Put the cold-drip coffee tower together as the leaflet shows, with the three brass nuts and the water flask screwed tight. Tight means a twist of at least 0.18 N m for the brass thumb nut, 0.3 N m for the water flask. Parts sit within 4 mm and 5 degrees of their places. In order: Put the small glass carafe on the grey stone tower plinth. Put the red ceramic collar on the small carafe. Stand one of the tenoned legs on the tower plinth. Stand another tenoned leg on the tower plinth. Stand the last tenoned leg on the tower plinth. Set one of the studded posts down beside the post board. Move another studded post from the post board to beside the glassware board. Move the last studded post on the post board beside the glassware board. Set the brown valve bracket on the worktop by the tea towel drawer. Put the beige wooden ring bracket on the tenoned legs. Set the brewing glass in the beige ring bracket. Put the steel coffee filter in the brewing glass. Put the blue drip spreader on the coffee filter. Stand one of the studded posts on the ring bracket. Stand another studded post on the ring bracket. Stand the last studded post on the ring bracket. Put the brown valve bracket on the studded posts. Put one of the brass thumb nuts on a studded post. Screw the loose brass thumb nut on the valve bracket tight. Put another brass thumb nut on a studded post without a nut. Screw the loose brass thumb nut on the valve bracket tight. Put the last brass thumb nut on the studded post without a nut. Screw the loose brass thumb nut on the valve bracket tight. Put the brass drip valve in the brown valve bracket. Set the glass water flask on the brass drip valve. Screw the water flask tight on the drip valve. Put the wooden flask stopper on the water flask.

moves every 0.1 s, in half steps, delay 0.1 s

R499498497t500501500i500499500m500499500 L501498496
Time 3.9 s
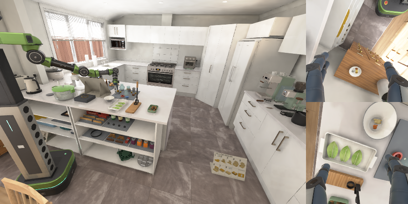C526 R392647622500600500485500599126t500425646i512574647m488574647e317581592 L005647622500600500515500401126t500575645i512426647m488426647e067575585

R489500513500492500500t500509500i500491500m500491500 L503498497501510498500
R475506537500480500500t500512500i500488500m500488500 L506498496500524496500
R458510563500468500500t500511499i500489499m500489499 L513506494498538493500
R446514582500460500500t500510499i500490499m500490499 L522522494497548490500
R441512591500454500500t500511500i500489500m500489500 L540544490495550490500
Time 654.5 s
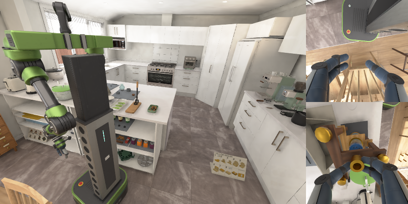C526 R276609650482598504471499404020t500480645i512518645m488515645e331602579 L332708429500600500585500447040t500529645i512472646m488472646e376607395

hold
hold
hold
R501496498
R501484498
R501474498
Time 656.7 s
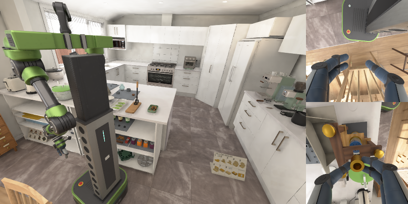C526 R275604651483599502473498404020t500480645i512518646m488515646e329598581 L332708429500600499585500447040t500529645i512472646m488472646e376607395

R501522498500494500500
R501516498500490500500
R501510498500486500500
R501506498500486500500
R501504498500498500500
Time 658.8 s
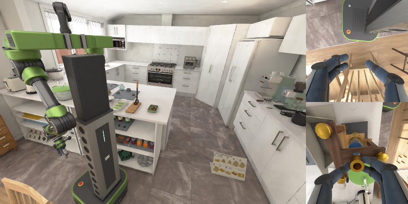C526 R275608651484599502473498404020t500480645i512519646m488515646e329600580 L332708429500600499585500447040t500529645i512472646m488472646e376607395

R504462495
R503470497
R503480497
hold
R503492499
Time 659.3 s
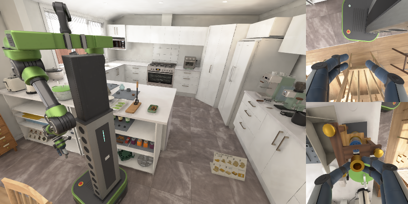C526 R275602651483599503473498404020t500480645i512519646m488515646e328598582 L332708429500600499585500447040t500529645i512472646m488472646e376607395

hold
R501494496
hold
hold
hold
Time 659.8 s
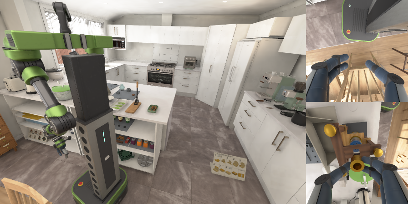C526 R275601651483599502473498404020t500480645i512519646m488515646e328597582 L332708429500600499585500447040t500529645i512472646m488472646e376607395

R501498498497488492500
R503500499494478487500
R503506499493476486500
R503516497495482490500
R503528497
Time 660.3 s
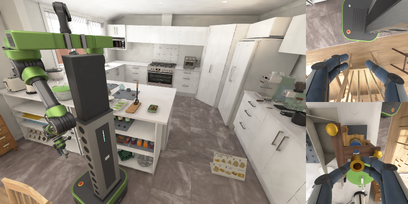C526 R275602651488599499481497402020t500480645i512519646m488515646e327596583 L332708429500600499585500447040t500529645i512472646m488472646e376607395

R504532495499494497500
R501528496500494500500
R501520496500490500500
R501512496500486500500
R501508496500486500500
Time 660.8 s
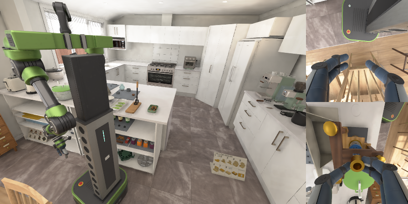C526 R276607650491600497487496401020t500480645i512519646m488515646e329598582 L332708429500600499585500447040t500529645i512472646m488472646e376607395

R501504498500498500500
R501500498500512500500
R501500496500526500500
R500500496500530500500
R501500496502516501500
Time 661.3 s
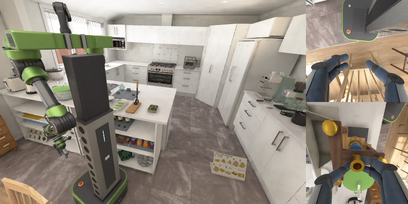C526 R276609650491600497486496401020t500480645i512519646m488515646e329598582 L332708429500600499585500447040t500529645i512472646m488472646e376607395

R501502498500500500500
R501504498500490500500
R501504498500488500500
hold
R501500496
